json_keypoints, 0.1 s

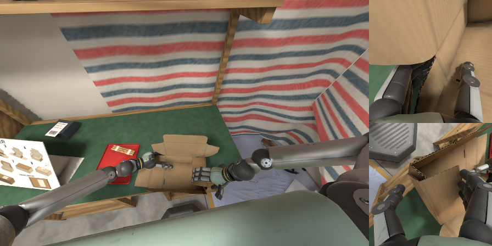R 279 -142 822, 13 52 -85, 43 74 52, 106, tips 0 -62 145, 23 62 147, 0 62 147, -23 67 146. L 478 38 782, 33 -88 -34, -91 -21 -35, 63, tips 0 76 145, 23 9 135, 0 -5 146, -23 -3 145. Base. Head -10 50. Camera 128 -14 1488, 63 -11 -77, -17 -99 0
{"right": {"points": [263.9, -204.5, 923.0, 252.0, -188.8, 788.9, 306.7, -95.8, 854.3], "thumb": [0.0, -62.1, 145.1], "index": [23.0, 62.2, 146.6], "middle": [0.0, 61.7, 146.8], "ring": [-23.0, 67.1, 145.9]}, "left": {"points": [438.0, 143.7, 823.2, 439.4, 29.7, 767.4, 515.7, 46.9, 796.4], "thumb": [0.0, 76.5, 145.3], "index": [23.0, 9.2, 134.5], "middle": [0.0, -4.6, 146.1], "ring": [-23.0, -3.1, 145.3]}, "base": [0.0, 0.0, 0.000], "head": [-0.173, 0.873]}

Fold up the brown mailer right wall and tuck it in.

{"right": {"points": [252.0, -207.9, 912.3, 235.9, -178.6, 780.2, 306.0, -97.8, 852.9], "thumb": [0.0, -63.8, 144.9], "index": [23.0, 62.4, 146.8], "middle": [0.0, 63.0, 147.0], "ring": [-23.0, 62.4, 147.1]}, "left": {"points": [434.3, 144.0, 814.4, 438.6, 31.1, 756.2, 513.4, 48.1, 788.4], "thumb": [0.0, 76.7, 145.2], "index": [23.0, 12.0, 132.3], "middle": [0.0, -4.0, 145.8], "ring": [-23.0, -2.6, 145.1]}, "base": [-0.1, -0.1, 0.000]}
